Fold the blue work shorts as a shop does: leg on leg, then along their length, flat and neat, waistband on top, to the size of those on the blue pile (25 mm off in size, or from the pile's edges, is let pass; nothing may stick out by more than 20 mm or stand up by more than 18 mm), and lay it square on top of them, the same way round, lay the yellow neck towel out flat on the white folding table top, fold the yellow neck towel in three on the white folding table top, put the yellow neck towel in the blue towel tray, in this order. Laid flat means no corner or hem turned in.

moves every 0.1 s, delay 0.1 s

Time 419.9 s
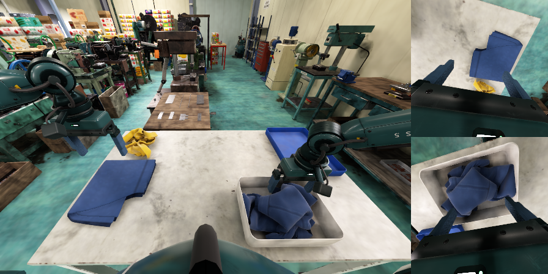C539 R568604311499600500400499500110e615505273 L425575322500600499400500501110e375530268 E500539

hold
hold
R499503500500493500500
R498506500500486500500
R498507501500483500500
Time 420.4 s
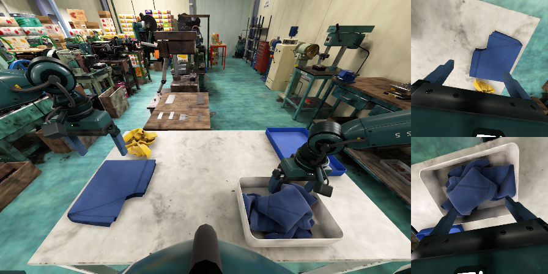C539 R568604311499600500400499496110e615505273 L425575322500600500400500501110e375530268 E500539

R497507501500484500500
R496507500500484500500
R495507500500483500500
R495507500500483500500
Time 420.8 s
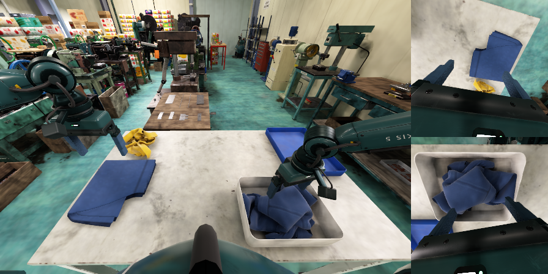C539 R567607311499600500403499476110e614507276 L425575322500600500400500501110e375530268 E500539

R496507500500483500497
R496507500500484500500
R496508501500483500500
R495508501500483500500
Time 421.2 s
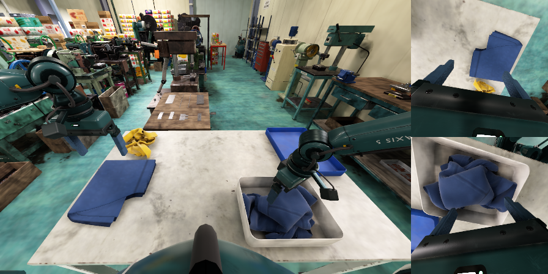C539 R565610311499600500413499450107e613508278 L425575322500600500400500501110e375530268 E500539

R495508500500484500500
R496509500501484500500
R496511500500484500500
R497511500500483500500
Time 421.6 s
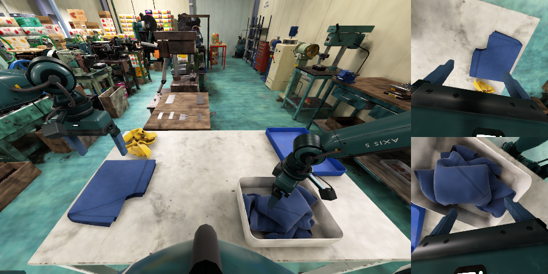C539 R563614311500600500428500431107e611510282 L425575322500600500400500501110e375530268 E500539

R497511501500483500500
R498511500500485500500
R499508500500489500500e501508503
R500504500
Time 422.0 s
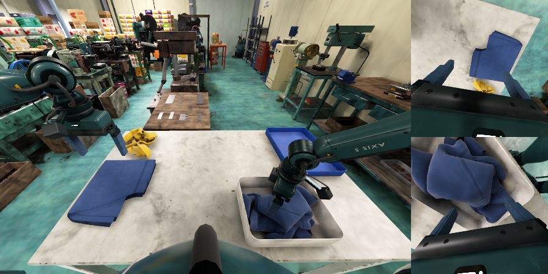C539 R562619311500600500446500416107e609512285 L425575322500600500400500501110e375530268 E500539

hold
R500499500501500500503
R500500500
R500500500500500500495
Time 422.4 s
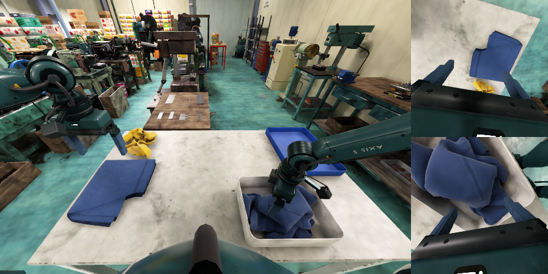C539 R562619311500600500450500414110e610513285 L425574322500600500400500501110e375530268 E500539

hold
hold
R500490500500507500500
R500480501500515500500
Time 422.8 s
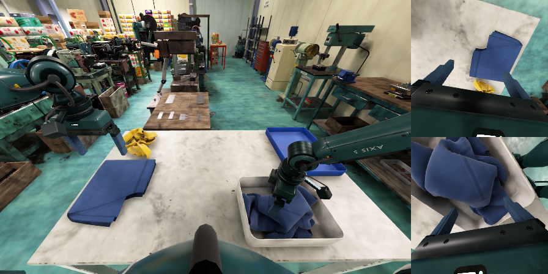C539 R562619311500600500450500414105e610513285 L425574322500600500400500501110e375530268 E500539

R499474500500518500500
R499474500499518500500
R499475500499518500500
R500477500500517500500
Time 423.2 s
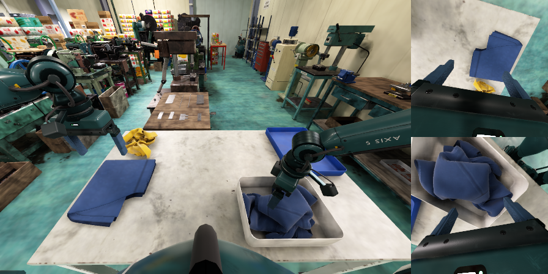C539 R561610311500600500431500427105e612508280 L425574322500600500400500501110e375530268 E500539

R500485500500511500500
hold
hold
hold
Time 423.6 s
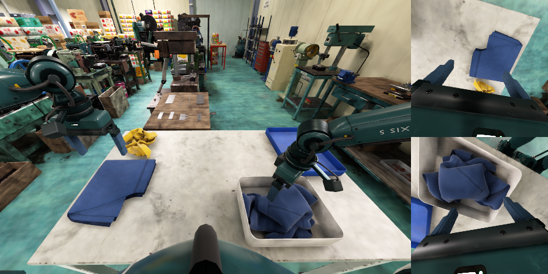C539 R561603312500600500420499440105e613505277 L425574322500600500400500501110e375530268 E500539

hold
R501500500
R504499500500502500500
R509497501501506499500
R513496502501509498500
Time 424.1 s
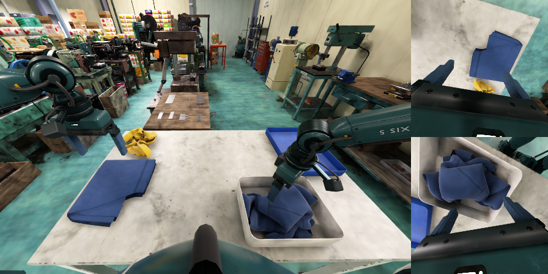C539 R562603312500600500420499440105e613505277 L425575322500600500400500501110e375530268 E500539

R517495502502512498500
R520494503502515498500
R524493502503517498500e509496482
R527492501503520498500
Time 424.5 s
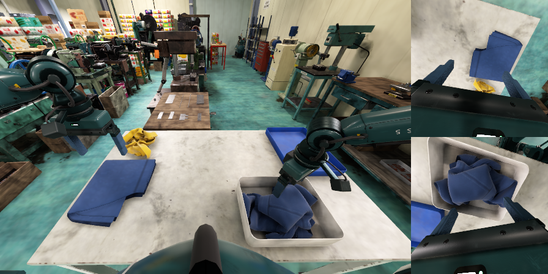C539 R569601313502600502411503455105e616505272 L425575322500600500400500501110e375530268 E500539

R529491499503523499500
R530491498503525499500
R530493496503527499500e512501473
R529494494503529500500 Le501497500
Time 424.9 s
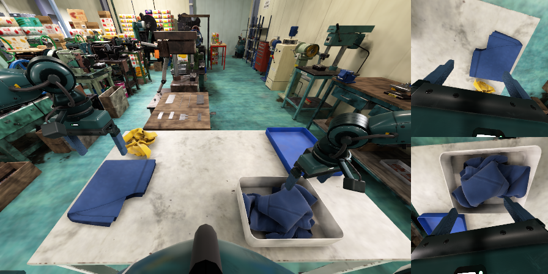C539 R580598313505600505401506485105e621505262 L425575322500600500400500501110e375530268 E500539

R528495492503530501500
R525498490503531503500
R522501489502532504500e514516473 L500500500
R518503489501532505500e513520475
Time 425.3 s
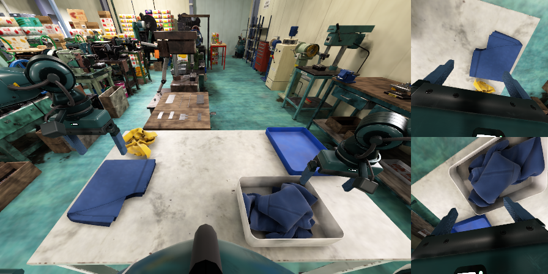C539 R592595310505600507404503528105e627508250 L425574322500600500400500501110e375529268 E500539

R513505489501532505500e512523477
R507508490500531506500e511527480
R501510491499530507500e510530484
R496512493498529508500e509533488
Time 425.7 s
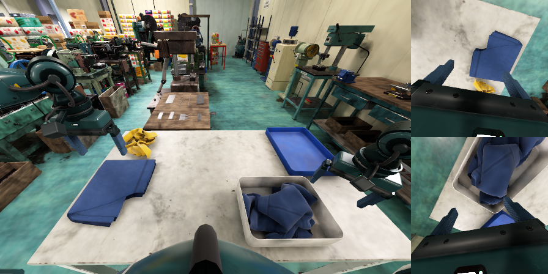C539 R598598305500600508427495568105e632518240 L425575322500600500400500501110e375529268 E500539

R490512495498528509500e507534493
R485512497497526508500e506533498
R480512499496524507500e504533504
R477512502495522507500
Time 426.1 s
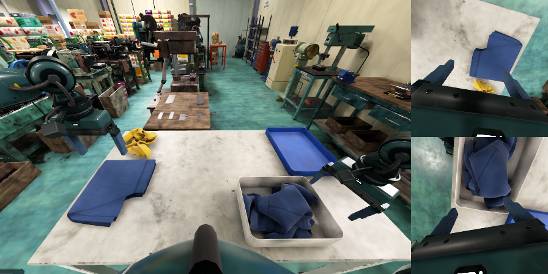C539 R594603303491599506461491591105e635532236 L425575322500600500400500501110e375529268 E500539

R475509504495519506500
R474507505495517505500e499526517 Le501499500
R472506505495516504500
R471503507495516502500e496518525
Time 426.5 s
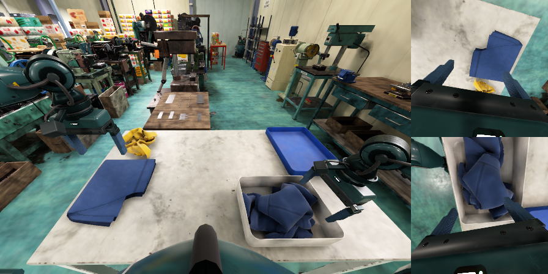C539 R585607304483599502488496599105e636544241 L425574322500600500400500501110e375529268 E500539

R472503506495514500500
R476500507496512499500e494509526
R478499505497510498500
R481496507498510497500e493501526
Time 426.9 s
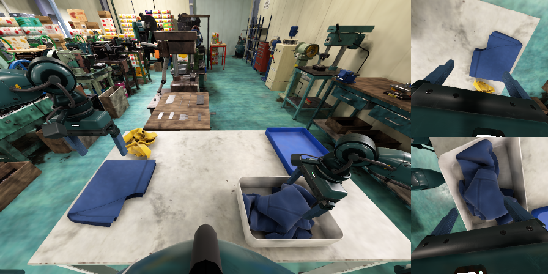C539 R573609306483598499509503600105e633552251 L425575322500600500400500501110e375529268 E500539

R483497505498509496500e493499525
R485496506499508495500e492497525
R488496505499507495500e492496522
R491496505500507495500
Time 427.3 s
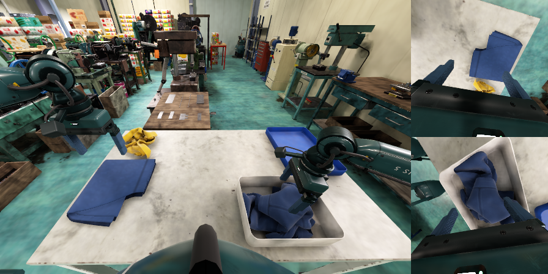C539 R566606309488599499522504597105e630551262 L425574322500600500400500501110e375529268 E500539

R493496504500506495500e493493517
R494497503500505495500
R495496504501504495500e495493513
R497497503501503496500
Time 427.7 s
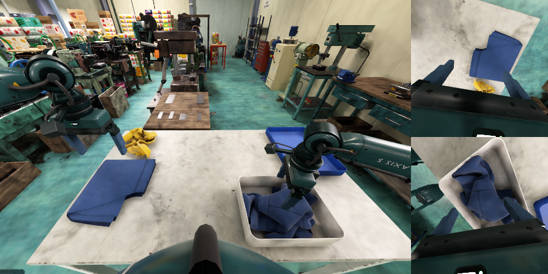C539 R563604311496600499531502595105e627548269 L425574322500600500400500501110e375529268 E500539

R498497502501503497500
hold
Re499496503
hold
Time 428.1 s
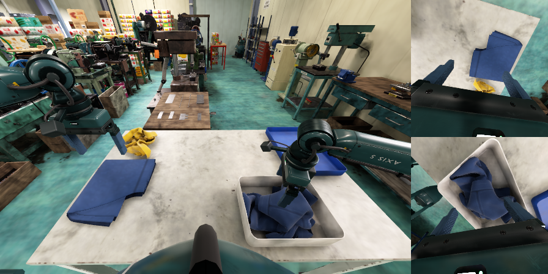C539 R562603312500600500535500594105e626547272 L425574322500600500400500501110e375529268 E500539

hold
R500500500500500500500
hold
R500506500
R500521501
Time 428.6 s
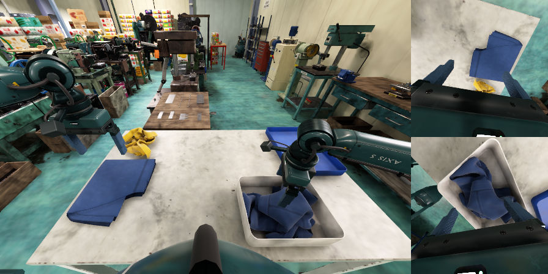C539 R562603312500600501535499594105e626547272 L425574322500600500400500501110e375529268 E500539

R500535500
R500541499
R500540499
R499540500e496511503
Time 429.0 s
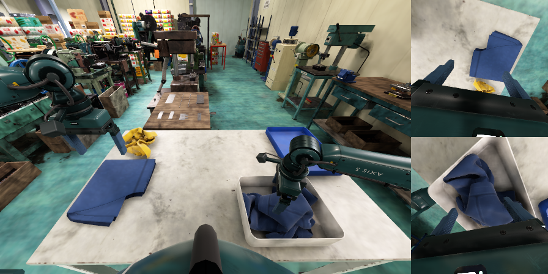C539 R562617311500600500535500594105e625551273 L425574322500600500400500501110e375529268 E500539

R498540500
R498540500
R499534500
R500519500
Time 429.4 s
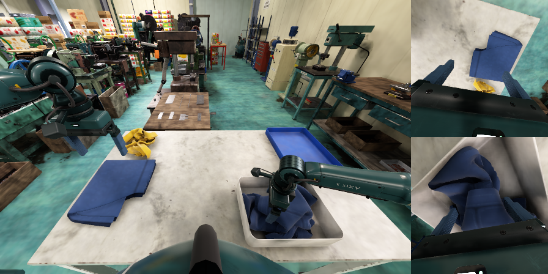C539 R561635311500600500535500594105e623558274 L425575322500600500400500501110e375529268 E500539

hold
hold
hold
hold
R500499500500500500460
